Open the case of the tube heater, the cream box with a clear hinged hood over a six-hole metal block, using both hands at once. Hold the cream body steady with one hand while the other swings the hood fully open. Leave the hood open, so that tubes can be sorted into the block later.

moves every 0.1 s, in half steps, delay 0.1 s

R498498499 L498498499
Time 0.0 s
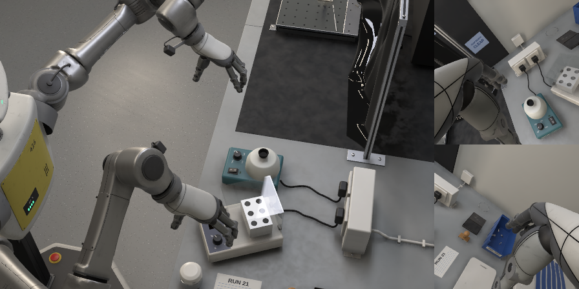C551 R488790430500600500597500478103t509490633i525612635m507613635r489613631e421786371 L496804551500600499402500521104t509510633i525388635m506387635r489387631e438794625

Lt501495501i500497499m500499500
Lt504473505i501484493m500490499r500496499
Lt511435500i503469481m499475495r498487496
Lt517408479i503465474m499463487r495468484
Lt517417465i503475479m498462478r494469482
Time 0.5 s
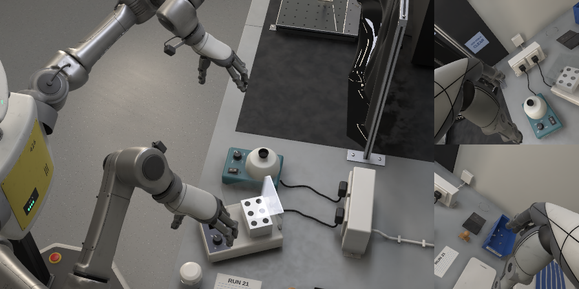C551 R488790430500600500597500478103t509490633i525612635m507613635r489613631e421786372 L496804551499600499402500521092t513481638i526371627m506375634r488381630e438794625

Lt511450470i501488488m499479486r495474480
Li501495494m499489490r497487488
Lt502494494i500496496m500494494
Lt501496496
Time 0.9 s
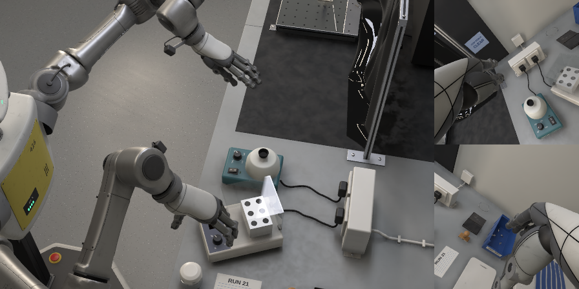C551 R488790430500600500597500478103t509490633i525612635m507613635r489613631e421786372 L496804551500600499402500521039t529399605i528350611m505339615r482345607e438794625

hold
Rr500489501 Li501497496
Rr499455493
Ri501500500r499437468 Li501496495
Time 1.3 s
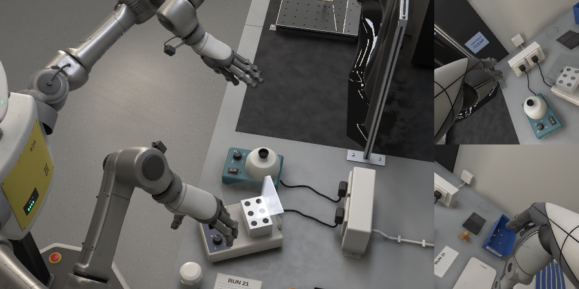C551 R488790430500600500597500478103t509490633i525612635m507613635r489610632e421786372 L496804551500600499402500521039t530396602i528347607m505334610r481344606e438794625

Rr500448443 Li500496495
Rr500477451 Li500498497
Rr501496474 Li500498497
hold
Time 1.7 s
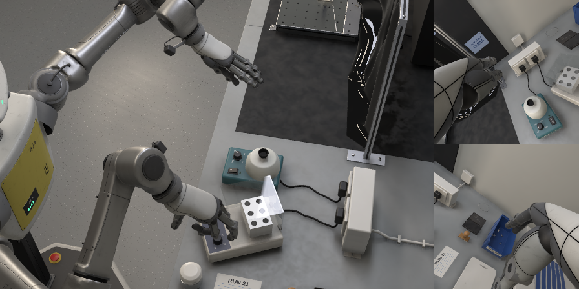C551 R488790430500600500597500478103t509490633i526612635m507613635r488543579e421786372 L496804551500600499402500521040t530395601i529345605m505334610r481344606e438794625

Rt500502501i500499500 Li500498497
R493504504499496496500t501506501i500496501m500496500e494502493 L492506492
R487514514498488492500t501509501i500493500m500493500e484496486 L485520483499496498500
R484526525496480486500t502510500i500491500m500490500e480506478 L478534471499494498500
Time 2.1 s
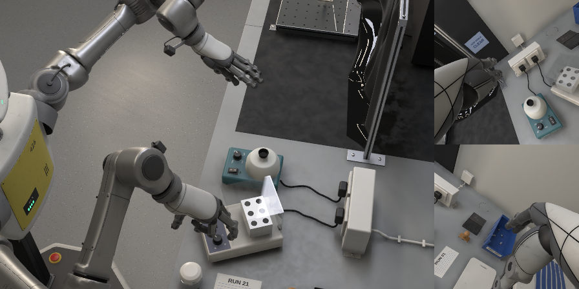C551 R488791430501600500598499479103t509492633i526610635m507612635r489543572e420786371 L496805551500600499402500521039t530395601i529347607m505334610r481344606e438795625

R480536534497472482500i500490500m500490500 L471546460501492498500i501497496
R479542537496468478500i500490500m500489500 L468556455501492498500
R481544538496468478500t500502499i500490500m500489500 L468558455499492498500
R480544540496468478500t501505500i500490500m500489500 L466556457499492498500i500497496
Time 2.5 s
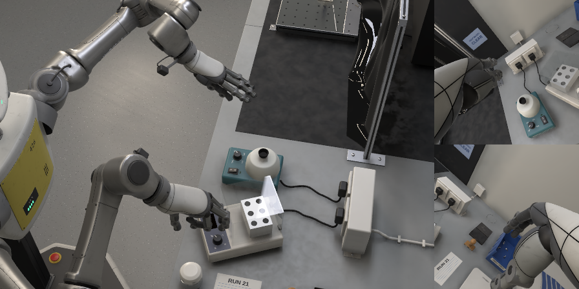C551 R485798437513599498599487497079t511502634i526597636m506599635r489543572e417790367 L491814544501600500401501516039t530396601i529347607m505334610r481344606e440797624

R480546540494468479500t501509500i500489500m500490500 L467556459499490498500
R481546540494468479500t502510500i500495500m500495500 L467556459499490498500
R483548539497468480500t502511500i500495500m500495500 L467556459499492498500
R485550539497468480500t500503500r501501499 L469554459499492498500i500498497
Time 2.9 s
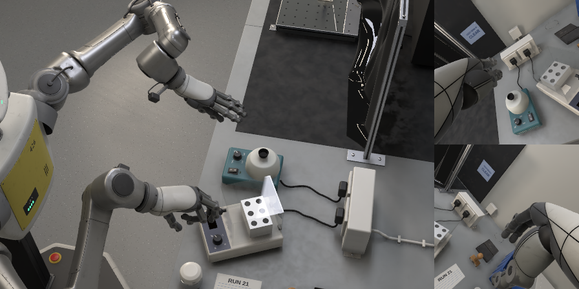C551 R482808446529596498594472521058t512511634i526585636m506586635r489543572e415801363 L484827535503600499400503509039t530396601i529346607m505334610r481344606e446801620

R487550538494468479500t500513499i499490499m500491498r501501497 L470554454502490499500i500497496e542512456
R489548538494468479500t500501500i500499500m500499500r501500500 L471556452502490499500i500497497e545508449
R489548536496466478500i500501500m501500500r500500501 L471556452499492498500i501497496e539502453
R488548534497468480500t500498500i500504500m500503501 L470558454499492498500e538496449
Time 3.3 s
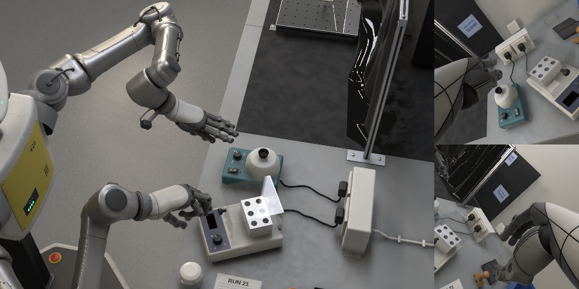C551 R480818454543590503581460543041t514521634i525578635m506580634r490544570e414814362 L478839526504600500400504502039t530396601i528346606m505334610r481344606e454805611

R489552536496468478500i500502500 L468560457499492498500i500500499e537490445
R493554535496468478500t500501500 L471560458499492498500i500501501e537490437
R496554534494466479500 L474560457501492498500e540490430
R498552533494466479500 L474556457501492498500e540494422
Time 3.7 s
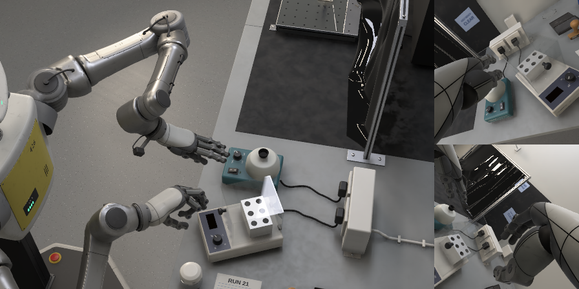C551 R479828462555583512561450561047t513519634i525582635m506582635r490544572e411829361 L472852516506600500400506496040t530396601i529345604m505334610r481344606e462803599

R500554533497468480500 L475558459499492498500e534496423
R503554534496468478500 L475558459499490498500e533496419
R507556533494468479500 L475560459499490498500e530498409
R510552530494468479500 L476556457499492498500e525498407
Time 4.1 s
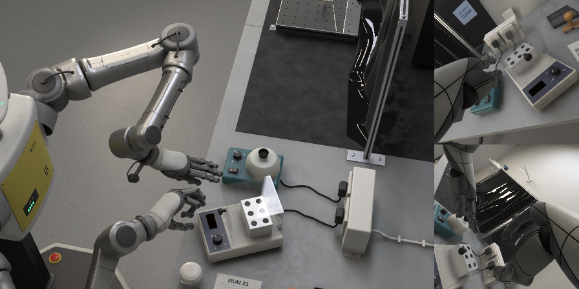C551 R480840470563574523537446575047t513519634i525583635m506582635r490544572e407841362 L468865507507600501401507489040t530396601i529345605m505334610r481344606e470802582

R512554530497468480500 L478556456499492498500e520500404
R513556528497468480500 L479558458501492498500e518498400
R517552525494468479500 L481558457501492498500e510500396
R518552522495468481500 L481558459499492498500e503502402
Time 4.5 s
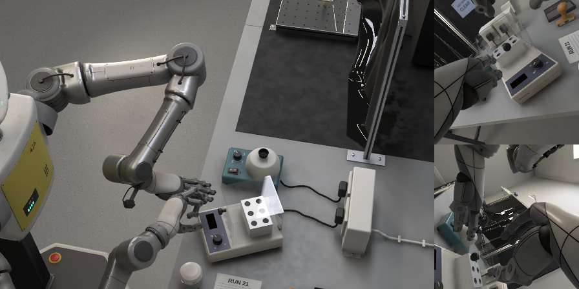C551 R483851477567565535510445583047t513519634i525583635m506582635r490544572e405846364 L463878498509600501402509482040t530396601i529345605m505334610r481344606e475801562

R522546521495470483500 L484556463499492498500e499502407
R521534515496476485500 L490542470499494498500e496492422
R514526513497484488500 L490532478499496498500e495498441
R508516506498490494500 L493518487
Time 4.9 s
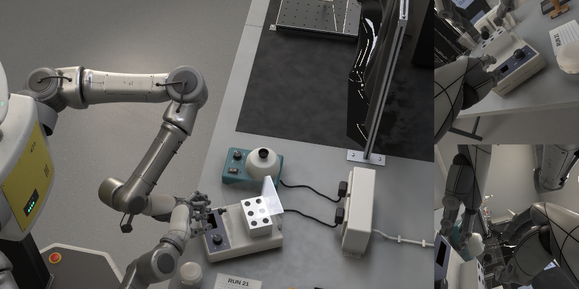C551 R487860481567557547484448584047t513519634i525583635m506582635r490544572e409843365 L461890490510599502403510477040t530396601i529345605m505334610r481344606e475801542

L495506495500498500500
hold
R499498502 L499500502
hold
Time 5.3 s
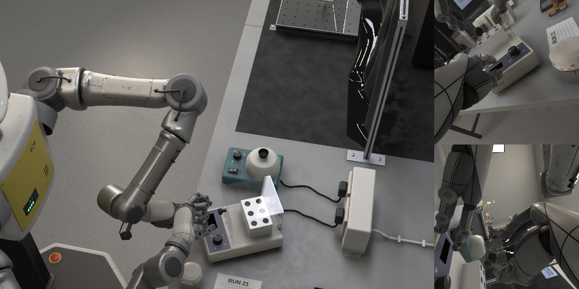C551 R488863482567555550479449584047t513519634i525583635m506582635r490544572e411842366 L460892488511599502404511475040t530396601i529345605m505334610r481344606e474802538

hold
L499498502
R497498503 L497496503
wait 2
R499498504 L499500502
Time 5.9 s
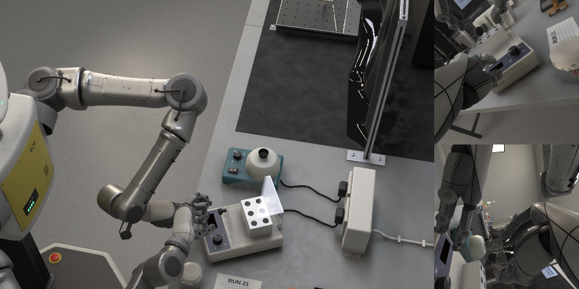C551 R488862482567555550479449584047t513519634i525583635m506582635r490544572e411842366 L460892488511599502404511475040t530396601i529345605m505334610r481344606e474802538

R509504512t501504500i500496500m500496500 L500508506
R518510520t500503500i500498500m500499500 L501518510
R523514523t500508499i500496499m500496499r500500498 L502524508500502500500
R522514521t500501500i500498500m500498500r500499500 L501522504
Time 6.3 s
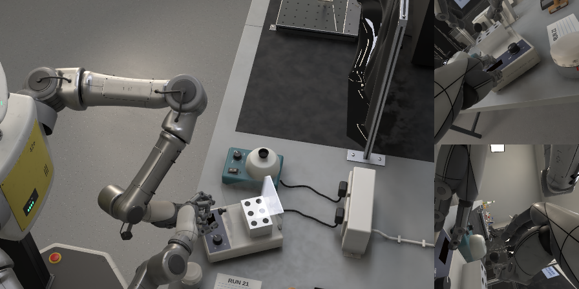C551 R491864485566555550479449584042t514522634i525580635m506580635r490544572e413843368 L460895489510599502404511475040t530396601i529345605m505334610r481344606e475803538

R517512518500502500500t500503500i500496500m500496500 L499518502
R514510513t500502501m500496501r500500501 L499516502
R508506508t500503500i500496500m500495500 L498512501
R503504505t501504500i500496500m500495500 L498510501
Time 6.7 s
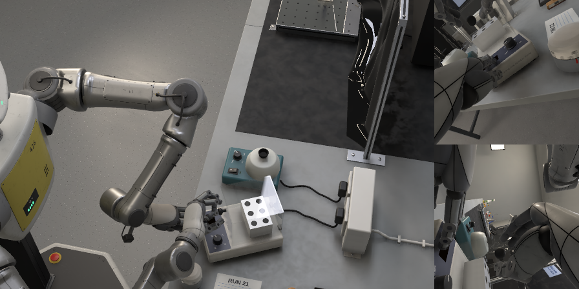C551 R495867488567556550480449584033t514526634i525576635m506576636r490543571e416845372 L460899490511599502404511476040t530396601i529345605m505333608r481344606e475806538

R501502504t501504500i500496500m500495500 L499508502m500502503
Rt501504500i500496500m500495500 L499508502
R501500504t501504500i500496500m500495500 Lm500504505
R501502504t501504500i500496500m500495500 L501506502
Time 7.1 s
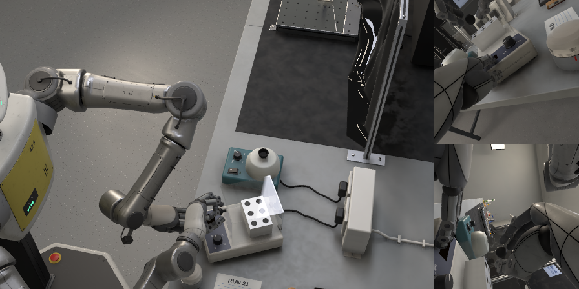C551 R495868488567556550480449584023t515530634i525571635m506569635r490543572e417846373 L460900490512599503404513476042t530396601i529344604m505331606r481343605e475808537

R501500504i500496500m500495500 L501506502m500505506
Rt501504500i500496500m500495500
Rt501504500i500495500m500495500
Rt500499500i500495500m500495500 Lm501506506
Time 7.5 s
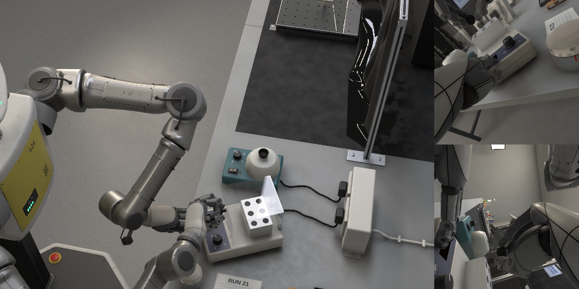C551 R495868489567556549480449584014t516534634i525566635m506563636r490543572e417846374 L461900490513599503404513476041t530396601i529344604m504331607r481343605e474808536

Ri501500500m500497500 Li499501502m501506507
R502494501498502501500t501507498i499498499m500498498r500500499 Lm501507508
R507486502499504502500t501513497i499495498m500495497r500500497 Li500501501r500501502
R514472507499508502500t501512497 Li500502502m501508509
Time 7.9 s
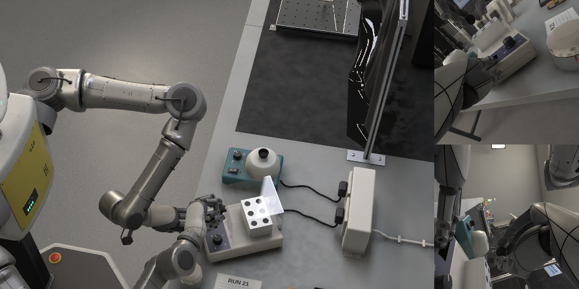C551 R496867489567556548481450584011t516535634i526565636m506560635r490543571e417846374 L461900490513599503404514476041t530396601i529344604m505332607r481343605e474808536

R521460511497512505500t500510497i499493497r500500497 Li500501500m501509509r500501501
R532452512496516507500t500510497r500500497 Lm501509509r500504504
R541446516494518508500t500511497i498493498r500500497 Li500500499m501509509r500505505
R546448517491520506500t500511497r500500497 Lm501508509r500500499
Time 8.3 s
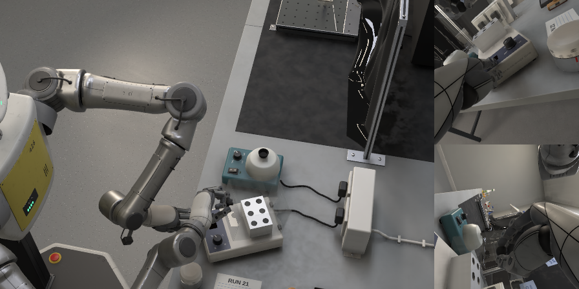C551 R502859490569560541491451587009t516536634i526565635m507559635r490543567e421842376 L461900490514599503404514476039t530396601i528346606m505334609r481345608e474808536

R551452520491520506500t500511497r500500497 Li500499498r500499497
R553458519489518505500t500510497r500501497 Li500499497m501509510r500499497
R557464520487518505500t500510497r500501497 Li501498496m501508509r500499497
R559470520487518505500t500510497 Li501498495r500499496
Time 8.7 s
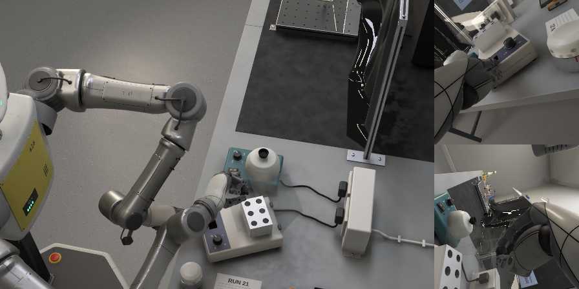C551 R512849493570566527505457590009t516536634i525564635m507559635r490544563e430833382 L461900490514599503404514476039t530396601i528346607m505334609r481345607e474808536

R561474521487516505500t500511497i499493498r500501498 Li501497494m501509509
R563480521485514504500t500512497i499492498m500496498 Li501497494r500499496
R565484520483514505500t500514496m500496498r499502499 Li500500501m501510511r500499499
R567490520481512505500t500515495i498491497m500496498e539428570 Lr500499501
